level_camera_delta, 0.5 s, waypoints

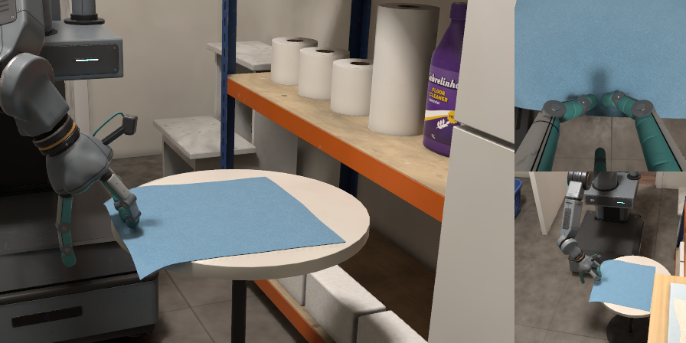R -183 420 996, 49 84 23, -2 27 -96, 63, tips 0 -13 147, 12 4 147, -81 47 141. Camera 896, 1 32 95, 100 -3 0

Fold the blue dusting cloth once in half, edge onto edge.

R487503497506500487498t500505500i491510499m500500500
